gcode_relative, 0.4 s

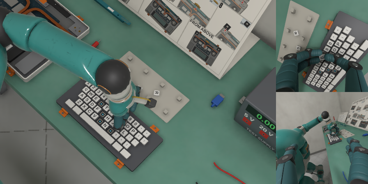R 347 -253 204, 3 99 -10, 95 -6 -31, 126, tips 0 -75 146, 12 74 147, -12 74 147. L 476 128 32, 21 -3 -98, -91 -38 -19, 7, tips 0 14 130, 12 -8 129, -12 -12 131. Base. Camera 72 -194 1083, 39 28 -88, 66 -75 5

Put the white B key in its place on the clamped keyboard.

T2 G91 G1 X-47.3 Y27.4 Z-5.7 A1.8 B9.1 C-24.1 S0.0
